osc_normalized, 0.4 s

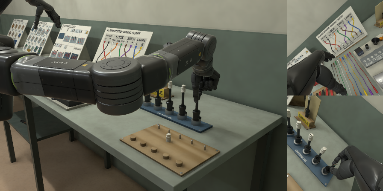R 584 -436 907, 1 10 -100, 96 29 4, 0, tips 15 35 124, 16 57 126, 6 44 66, -10 42 59, -21 40 54. L 439 361 1104, 0 0 -100, -100 0 0, 96, tips 15 12 123, 21 -106 124, 4 -106 125, -13 -107 122, -28 -104 102. Base. Camera -113 -926 1197, 64 70 -32, 74 -68 0

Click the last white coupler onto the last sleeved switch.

[0.000, 0.000, 0.000, 0.000, 0.000, 0.000, 0.76, -0.004, -0.053, 0.002, -0.006, 0.052, 0.000, 0.001, -0.006, 0.015, 0.002, 0.003, 0.009, -0.003, 0.000, 0.013, 0.000, 0.000, 0.000, 0.000, 0.000, 0.000, -1.00, 0.000, 0.000, 0.000, 0.000, 0.000, 0.000, 0.000, 0.000, 0.000, 0.000, 0.000, 0.000, 0.000, 0.000, 0.000, 0.000, 0.000, 0.000]
